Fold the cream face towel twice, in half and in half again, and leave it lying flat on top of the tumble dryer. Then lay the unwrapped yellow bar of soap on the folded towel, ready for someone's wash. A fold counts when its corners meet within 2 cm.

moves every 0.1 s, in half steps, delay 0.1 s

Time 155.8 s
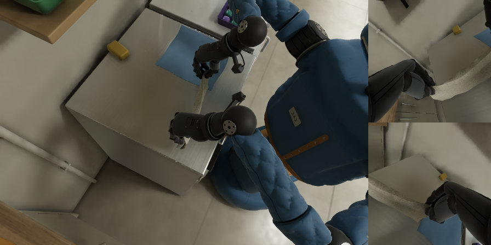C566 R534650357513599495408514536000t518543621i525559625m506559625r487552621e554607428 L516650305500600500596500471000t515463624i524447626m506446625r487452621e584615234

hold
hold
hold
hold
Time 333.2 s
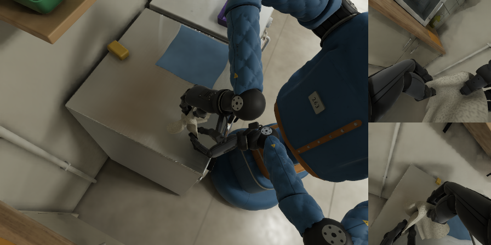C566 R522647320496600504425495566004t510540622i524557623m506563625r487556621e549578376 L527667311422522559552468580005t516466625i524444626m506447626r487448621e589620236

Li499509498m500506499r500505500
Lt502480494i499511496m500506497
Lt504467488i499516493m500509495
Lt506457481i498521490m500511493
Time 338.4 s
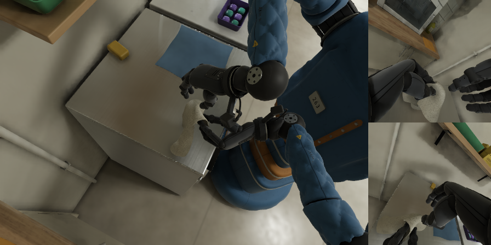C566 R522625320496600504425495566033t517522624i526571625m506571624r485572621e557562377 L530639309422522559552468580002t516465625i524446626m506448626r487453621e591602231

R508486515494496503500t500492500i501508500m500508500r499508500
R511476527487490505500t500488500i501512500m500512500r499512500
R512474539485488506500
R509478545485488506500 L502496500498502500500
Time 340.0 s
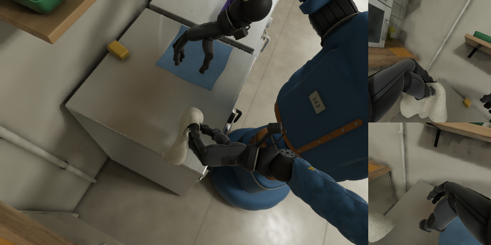C566 R518630351485591461407501538057t517510624i527583625m506584624r484584621e568583439 L522630300457545578589506546001t516465625i524446626m506449626r487453621e606570224

R493540527485488506500 L486476482477528506500e512482501
R495538524485488506500 L484476484477528508500e508490499
R496536520485488506500 L483476488477528508500e502502496
R496528518485490506500 L481476490477528506500e499512490
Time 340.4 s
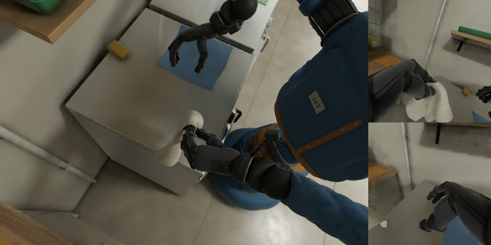C566 R516639357486585450404501529057t517510624i527583625m506584624r484584621e576595449 L518627296471557577596517524001t516465625i524446626m506449625r487453621e608567224

R499516510491494505500 L481476494477528506500
R502502502 L480478498477526506500
L480478500473518505500
L482476502469510505500
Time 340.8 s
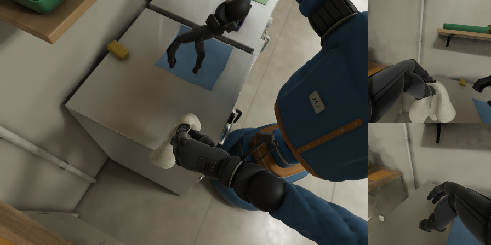C566 R515642358485582444403499525057t517510624i527583625m506584624r484584621e578599451 L514623296482568571598522503001t517465625i524446626m506449625r487453621e607570222

L483474512467508507500t505461481e489472545
L482478514467506507500e487478545
L482480514467504505500e485482547
L482480516467506505500e485488547
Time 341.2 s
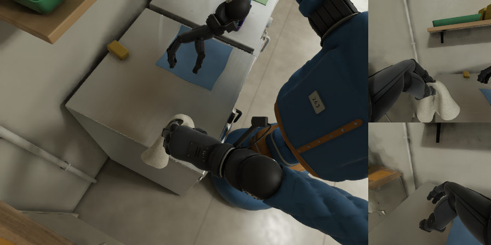C566 R515642359485582445403499525057t517510624i527583625m506584624r484584621e578598451 L509619297484584551596525490000t517465625i524446626m506449625r487453621e605563233

L484482518467506505500e483494544
L486482519465506504500e481498544
L486482519465506506500e481502542
L486484519467506505500e480508540
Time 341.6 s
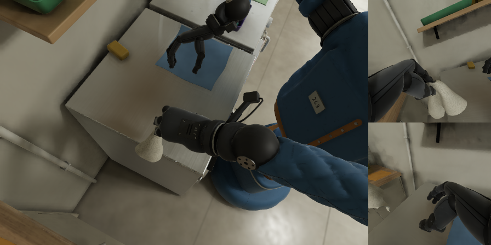C566 R515642359485582445403499525057t517510624i527583625m506584624r484584621e578599451 L505616300483593532595524480000t517465625i524446626m506449625r487453621e603561241

L488486517467506505500e480510538
L493490513469506505500e484508535
L499494506481504504500
L502494500
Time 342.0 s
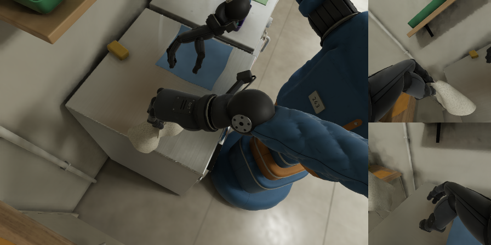C566 R515642359485582445403499525057t517510624i527583625m506584624r484584621e578598451 L502614303480598508593521470000t517464625i524446626m506449625r487453621e599562250

hold
L504498498500500500500
hold
hold
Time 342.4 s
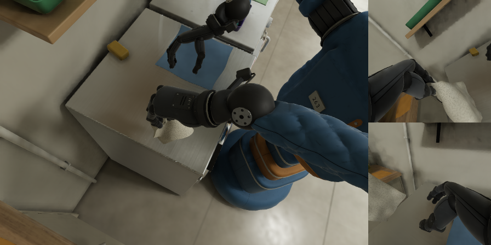C566 R515642358485582445403499525057t517510624i527583625m506584624r484584621e578598451 L502614303480598507593521469000t517464625i524446626m506449625r487453621e599562250

R502496498
L506498499
hold
hold
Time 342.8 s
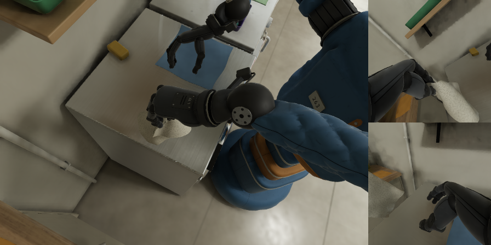C566 R515642358485582445403500525057t517510624i527583625m506584624r484584621e578598451 L502614303480598507593521469000t517464625i524446626m506449625r487453621e599562250

hold
hold
hold
hold
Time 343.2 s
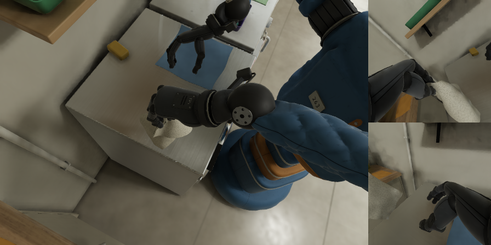C566 R515642358485582445403499525057t517510624i527583625m506584624r484584621e578598451 L502614303480598507593521469000t517464625i524446626m506449625r487453621e599562250

hold
hold
hold
hold
